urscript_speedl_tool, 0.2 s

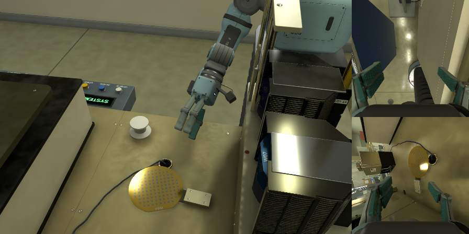R 29 597 583, -40 57 -72, 28 82 50, 85. L 546 702 430, 0 100 0, -98 0 20, 120. Camera 724, -1 68 73, 100 1 0

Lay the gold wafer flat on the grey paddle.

halt
